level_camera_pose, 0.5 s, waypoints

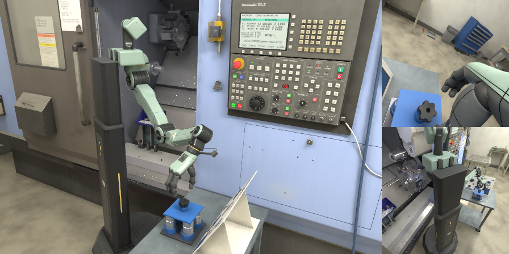R -25 696 1114, 0 100 0, -81 0 -58, 72, tips 20 10 148, 31 102 150, 8 101 149, -13 49 80. Base. Camera 1688, 1 34 94, 100 -2 0
R494674528500600500419500442072t500500500i500500500m500500500r500500500 B500500500

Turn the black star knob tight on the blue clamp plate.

R488662538500600500439500421073
